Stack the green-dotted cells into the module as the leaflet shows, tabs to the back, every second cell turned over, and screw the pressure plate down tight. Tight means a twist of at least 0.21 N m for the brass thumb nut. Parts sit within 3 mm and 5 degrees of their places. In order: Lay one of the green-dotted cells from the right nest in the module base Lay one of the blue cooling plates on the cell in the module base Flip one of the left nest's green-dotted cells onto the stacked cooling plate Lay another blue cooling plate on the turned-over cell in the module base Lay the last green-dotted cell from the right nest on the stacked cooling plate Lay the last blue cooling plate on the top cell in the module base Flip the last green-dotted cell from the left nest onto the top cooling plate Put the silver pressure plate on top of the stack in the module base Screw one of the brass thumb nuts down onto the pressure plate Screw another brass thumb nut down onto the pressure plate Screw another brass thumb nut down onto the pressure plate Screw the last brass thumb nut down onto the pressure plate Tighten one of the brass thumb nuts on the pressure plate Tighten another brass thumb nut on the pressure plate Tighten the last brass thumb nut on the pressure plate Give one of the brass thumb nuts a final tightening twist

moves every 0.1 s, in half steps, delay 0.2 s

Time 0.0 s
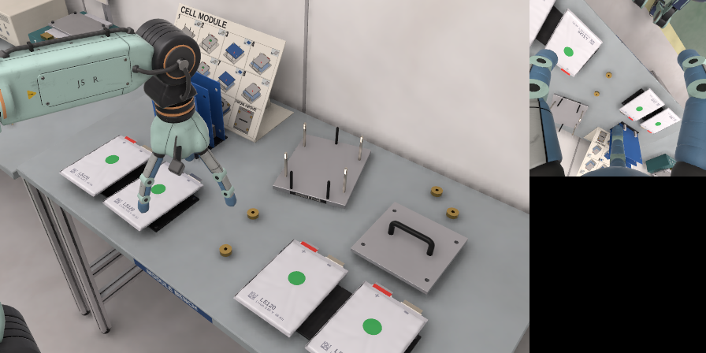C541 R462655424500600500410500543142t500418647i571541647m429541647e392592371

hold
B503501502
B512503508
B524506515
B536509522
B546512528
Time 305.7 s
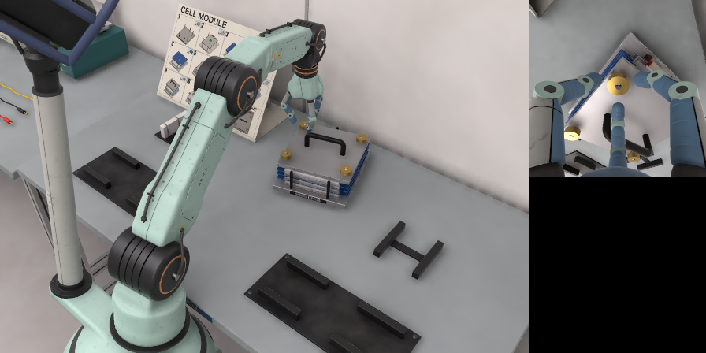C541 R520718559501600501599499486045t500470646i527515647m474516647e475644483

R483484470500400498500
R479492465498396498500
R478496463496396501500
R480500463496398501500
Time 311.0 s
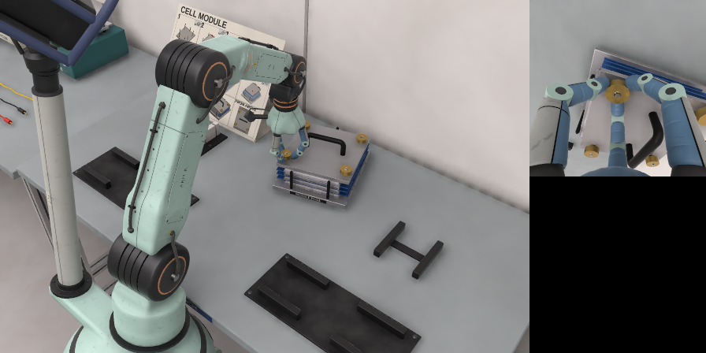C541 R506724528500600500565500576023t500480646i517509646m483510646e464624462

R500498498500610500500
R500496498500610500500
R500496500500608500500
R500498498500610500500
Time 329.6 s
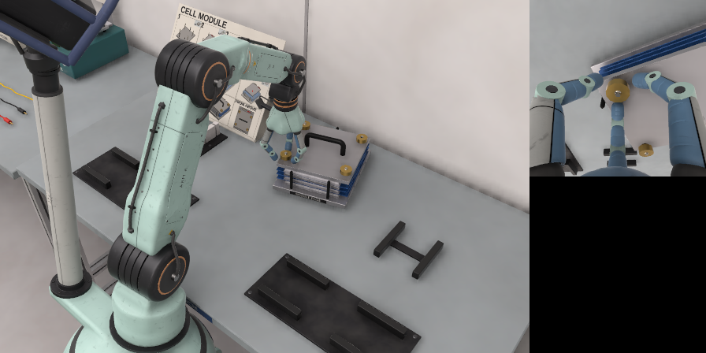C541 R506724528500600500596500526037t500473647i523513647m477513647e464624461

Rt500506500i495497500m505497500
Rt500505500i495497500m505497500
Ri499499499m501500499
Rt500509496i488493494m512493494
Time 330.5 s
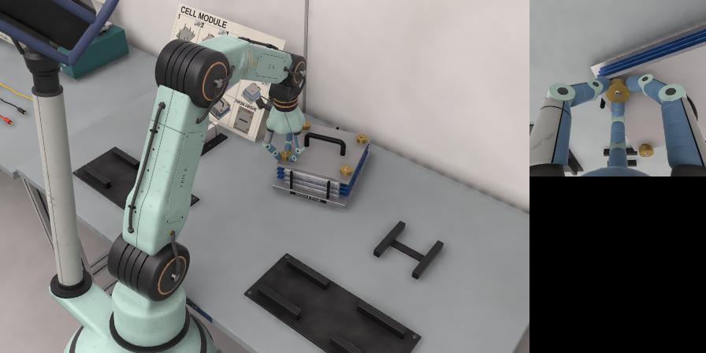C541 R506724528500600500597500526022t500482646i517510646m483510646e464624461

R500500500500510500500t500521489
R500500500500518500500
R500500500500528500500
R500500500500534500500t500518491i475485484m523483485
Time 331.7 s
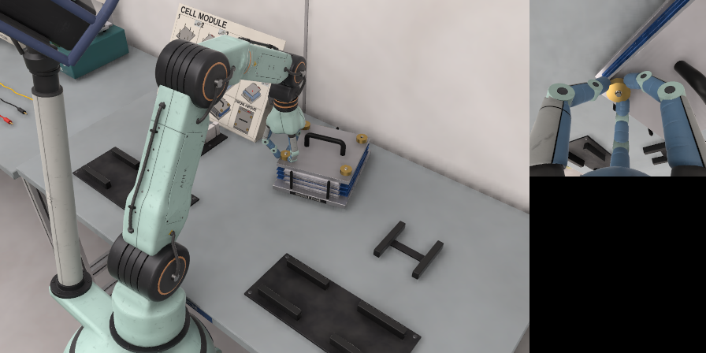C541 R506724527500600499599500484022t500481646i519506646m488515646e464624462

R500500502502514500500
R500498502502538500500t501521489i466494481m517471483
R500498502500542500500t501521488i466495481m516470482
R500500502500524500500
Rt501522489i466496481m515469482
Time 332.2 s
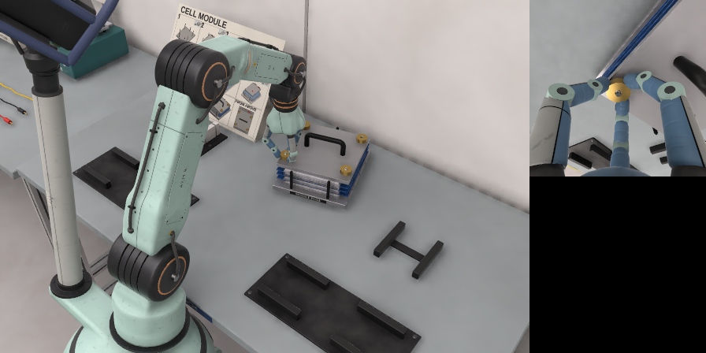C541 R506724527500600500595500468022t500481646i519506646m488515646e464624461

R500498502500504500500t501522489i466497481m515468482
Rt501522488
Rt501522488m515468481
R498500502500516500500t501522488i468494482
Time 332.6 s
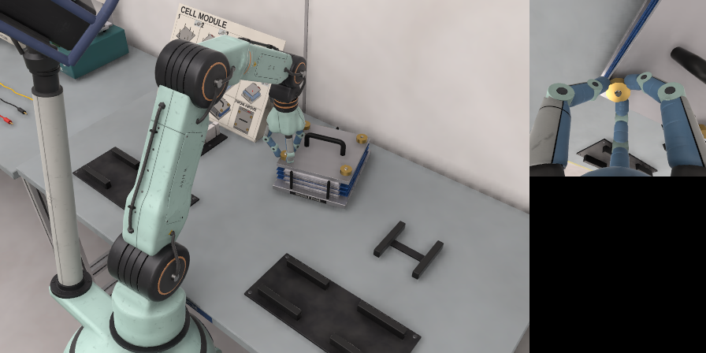C541 R506724527500600500593500463022t500481646i517509646m487513646e464624461

R498498502500538500500t501522488m515468481
R498498502500554500500t501523488
R501500504500558500500t501522488i466493480m518476483
R504500497498546500500t501519489i466490478m519498492
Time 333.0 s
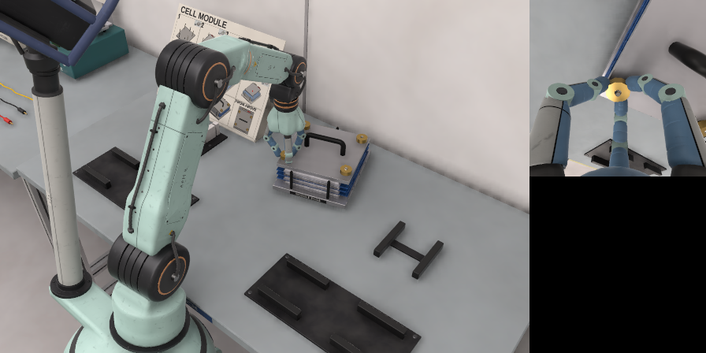C541 R506724527500600500585500448022t500481646i518510647m481502645e464624461

R502500488498524500500t501514492i471489481m519510495
Rt501513493m519510495
R500500486t500514492i476484483
Ri476484482
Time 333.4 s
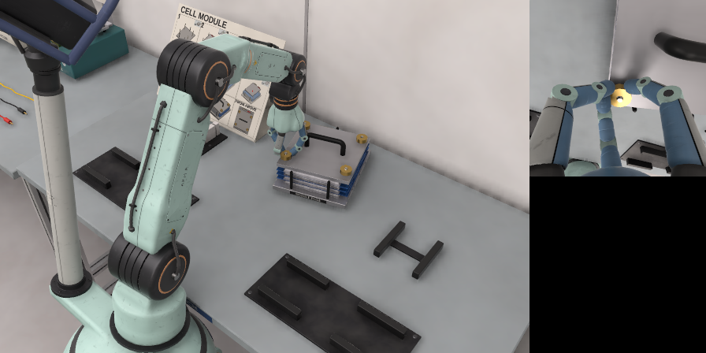C541 R506724529500600501569501428015t500487643i513510646m489486637e464624462

Rt500507496i487492492m509504497
Rt500501500i499501500m500501500
Rt500498500i501503500m498501500
Rt500497500i502504500m497503501
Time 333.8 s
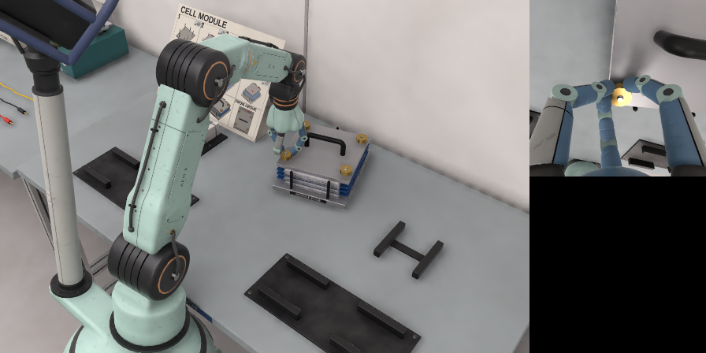C541 R506724529500600500569500427017t500486644i516508646m489486637e464624462

Rt500490500i507508500m490512504
Rt500487501i508508500m487520508
Rt500486501i508506500m483523509
Rt500494501i504501500m487527507
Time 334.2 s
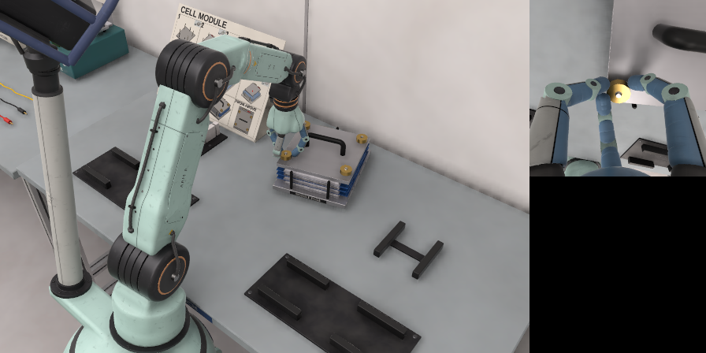C541 R506724528500600500569500427032t500475645i522514646m481493640e464624462

Rt500499501m496514503
Rm502505501
hold
hold
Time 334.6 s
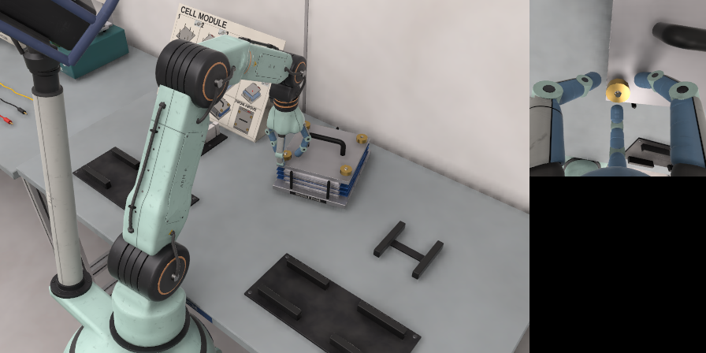C541 R506724528500600500569500427047t500469647i527516647m471516647e464624462

R500492500500496500500
R502480500500490500500
R504468499502472500500
R506458501502448498500
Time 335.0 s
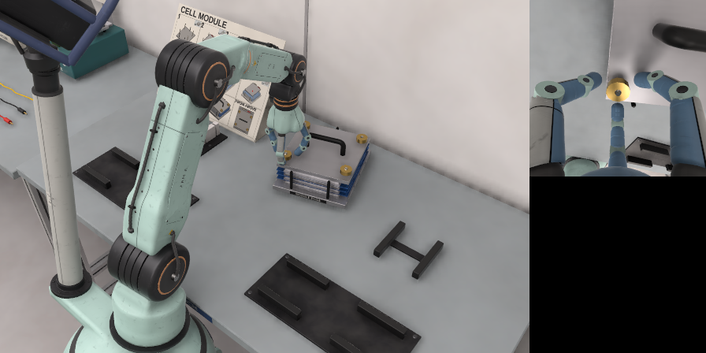C541 R506722528500600500571500430045t500470647i526516647m474515647e463624461

R513454506502424498500
R524458511502408498500
R536466511500400498500
R546476513498396498500
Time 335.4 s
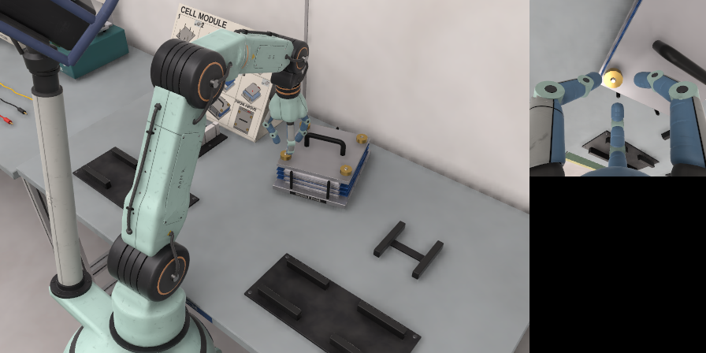C541 R509712529501600502597499476045t500470647i526516647m474515647e463623459

R553486516498394498500
R555494518498396498500
R557498518498396500500
R557502518498394500500
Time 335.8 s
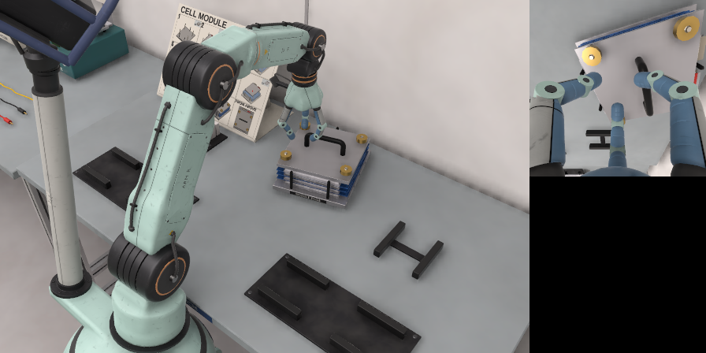C541 R521709532501600501585499553045t500470647i526516647m474515647e468627464

R557502518498394498500
R555500518498396498500
R555500516500396498500
R555500516500394500500
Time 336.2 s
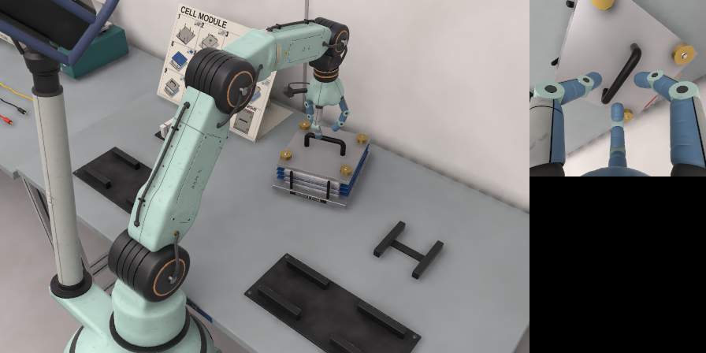C541 R533708536500600500521500598045t500470647i526516647m474515647e477635471

R555502516500396498500
R555508516502396498500
R553514516502394498500
R551520515500396498500
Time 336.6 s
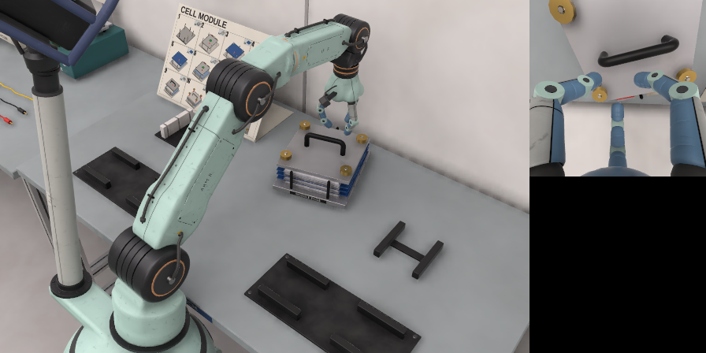C541 R545709539501600500444500583045t500470647i526516647m474515647e485644476

R545526514498400500500
R536532513498408500500
R528536510500428500500
R517534506500454500500
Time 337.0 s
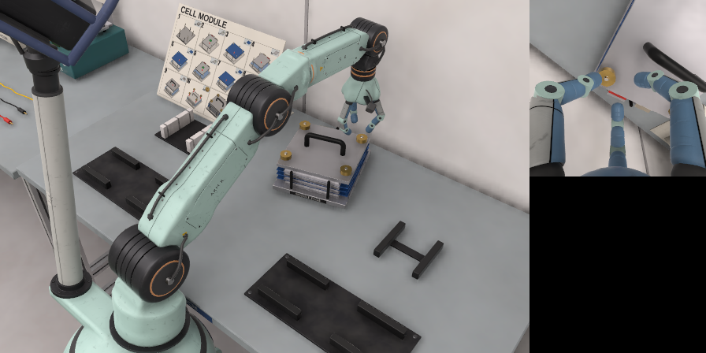C541 R555715542500600500403500523045t500470647i526516647m474515647e493657481

R509530503500476500500
R504528501
R500522500
R498514500
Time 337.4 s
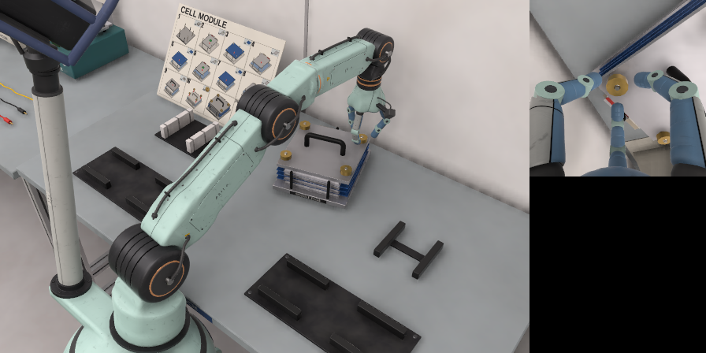C541 R558722543500600500400500500045t500470647i526516647m474515647e496662483

R500506500
hold
R500500500
hold
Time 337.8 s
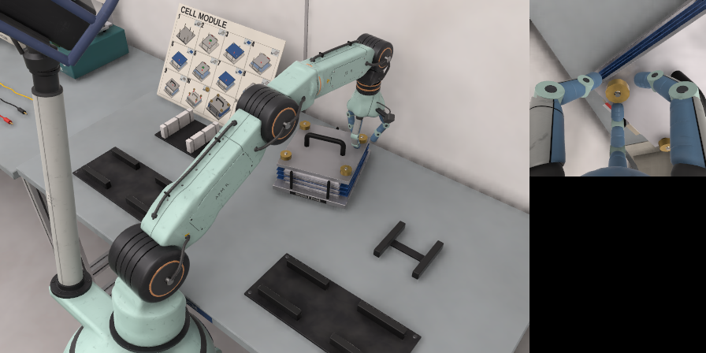C541 R557724543500600500400500500045t500470647i526516647m474515647e495661483

hold
Rt500505500i496497500m504498500
hold
Rt500505500i496497500m504498500
Rt500505500i496498500m504498500
Rt500505500i496498500m504498500
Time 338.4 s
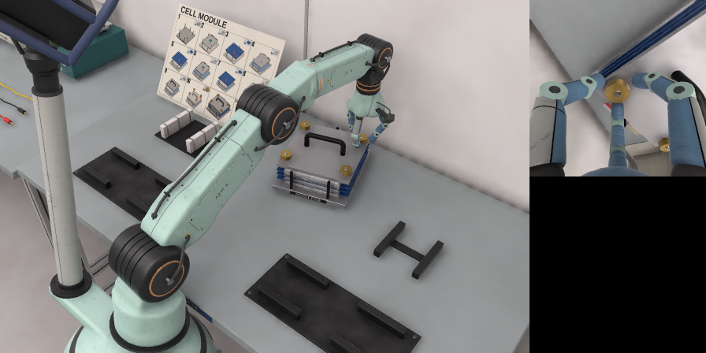C541 R557724543500600500400500500036t500475647i523513647m477513647e495661482

Rt500505500i496498500m504498500
Rt500505500i496498500m504498500
Rt500501500i496498500m504497500
Rt500501500i499500500m501499500
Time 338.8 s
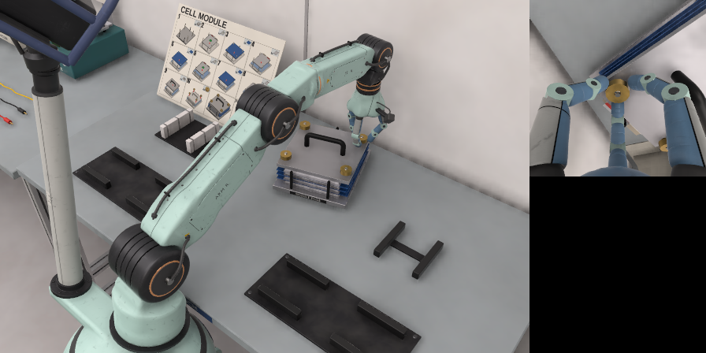C541 R557724543500600500400500500028t500479647i519511647m481511647e495661482

Rt500509496i489494495m511494495
Rt500518491i480488488m521488488
Rt500524487i473484481m528484481
Ri474485482
R500500502t500522488m526484482
R500500502500504500500i474486483
R498500502500510500500
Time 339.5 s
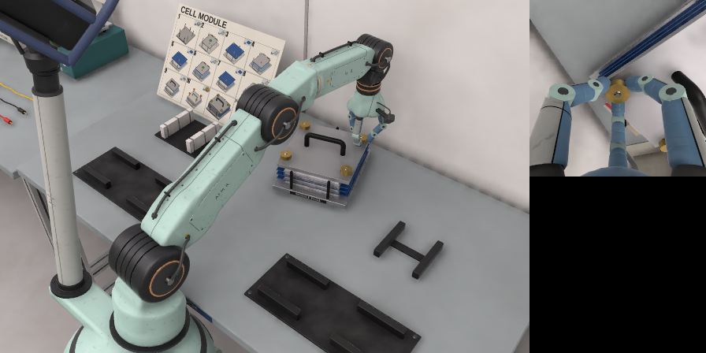C541 R558724543500600500400500500022t500482646i517509646m483510646e496661483

R498500502500518500500
R500500502500528500500
R500500502500534500500
R500500502500536500500i472488483m523481483
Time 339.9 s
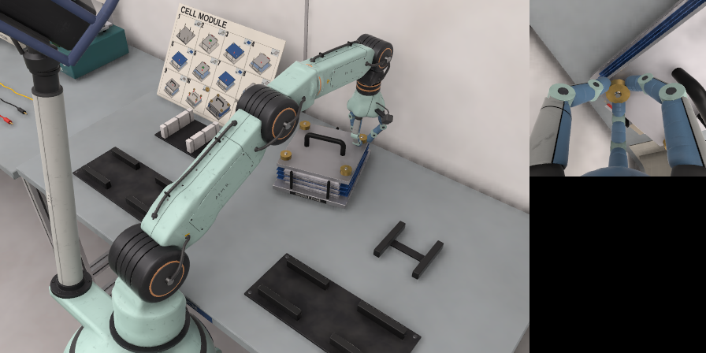C541 R557724543500600500400500508022t500482646i518509646m484511646e495661483

R500500500500534500500
R498500500500530500500m519479484
R498500500500522500500i470489482
R500500500500512500500
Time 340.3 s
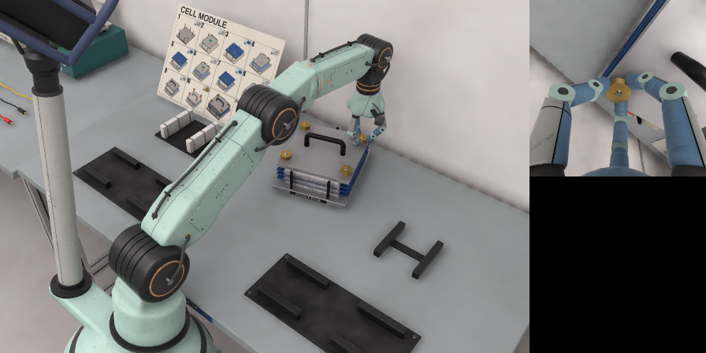C541 R558724544500600500407500536022t500482646i519508646m487513645e495662483

hold
Ri470490482m519478484
hold
R500500500500510500500
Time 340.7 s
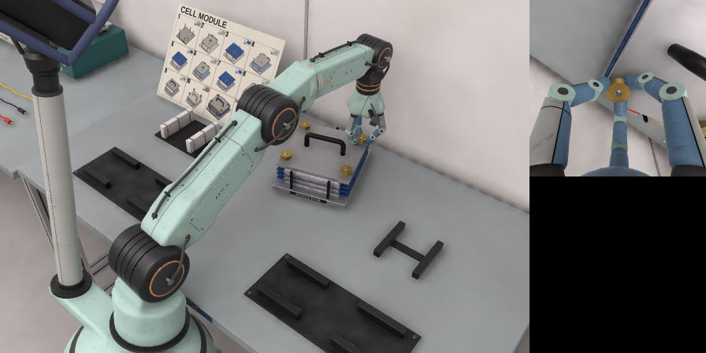C541 R558724544500600500409500542022t500482646i519508646m486512645e495662483

R498500500500526500500m519477483
R498500500500536500500
R500500500500540500500
R500500500500532500500
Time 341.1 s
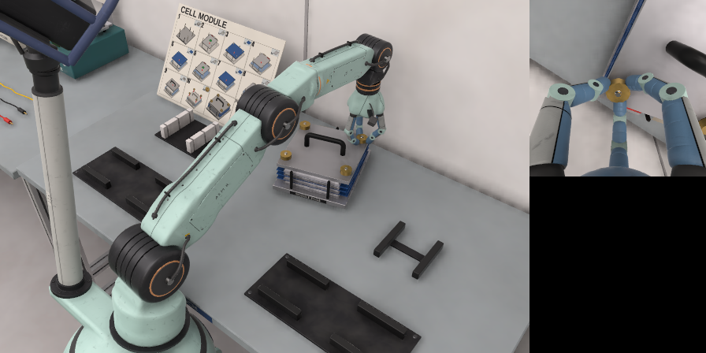C541 R557724543500600500415500553022t500481646i518509646m486511646e495661483

Rt501522488m519477483
hold
hold
R500500500502524500500t501522488i471490483m518477484
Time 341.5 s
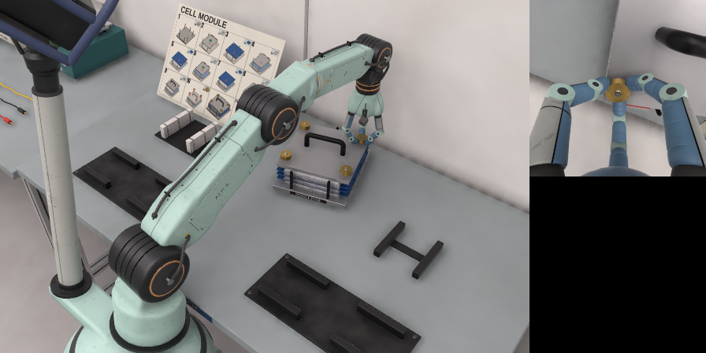C541 R558724543500600499426501567022t500481646i518509646m485511646e495662483

R500500500502548500500
R500500500500556500500
R500500500500552500500
R500500500500534500500t501522488m519476483
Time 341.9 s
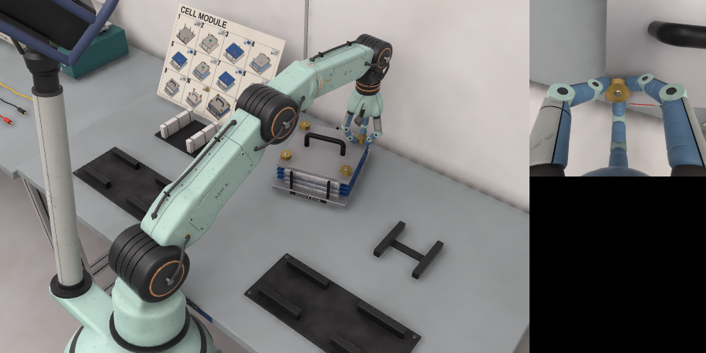C541 R557724543500600500442500582022t500481646i517510646m485511646e495661483

hold
hold
R500500500500524500500
R500500500500548500500t501523488i474488483m518476483
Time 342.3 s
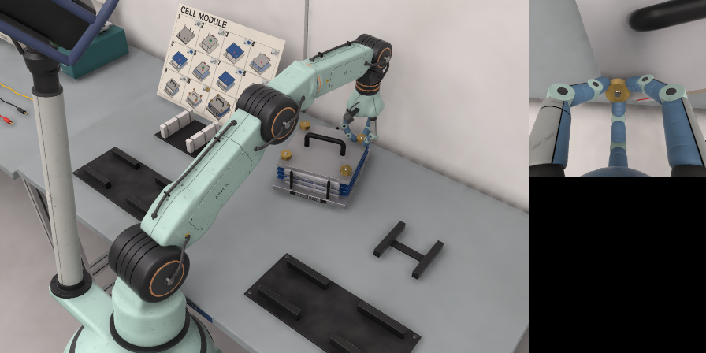C541 R557724543500600500460500591022t500481646i516510646m484510646e495661483

R500500500500556500500
R500500500500552500500
R500500500502532500500
hold
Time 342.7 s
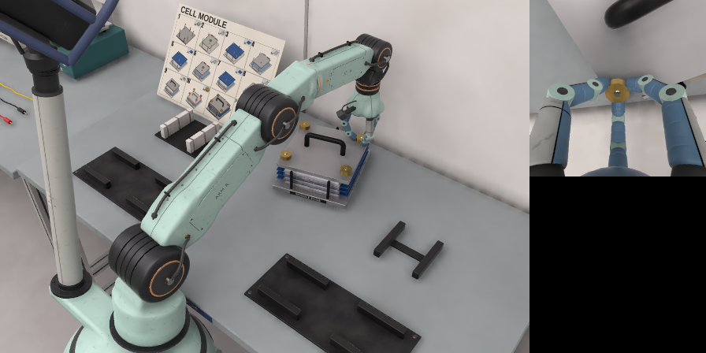C541 R558724543500600499491501600022t500481646i516510645m484510646e495661483

hold
R500500500500526502500
R500500500500548502500
R500500500500554500500
